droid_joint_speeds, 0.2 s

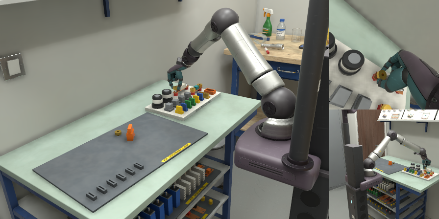R joints 14 45 -22 76 56 37 -65, 658 -236 64, 0 0 -100, 100 1 0, 12, tips 16 27 124, 16 63 125, 7 44 63, -10 43 56, -22 42 51. Torso joints 658. Base. Camera -256 1037 654, 56 -72 -41, -80 -60 -4

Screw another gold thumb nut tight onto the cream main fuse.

[0.01, 0.02, 0.03, 0.02, 0.02, -0.04, -0.03, 1.00, 0.000, 0.000, 0.000, 0.000, 0.000, 0.000, 0.000, 0.000, 0.000, 0.000, 0.000, 0.000, 0.000, 0.000, 0.000, 0.000, 0.000, 0.000, 0.00]
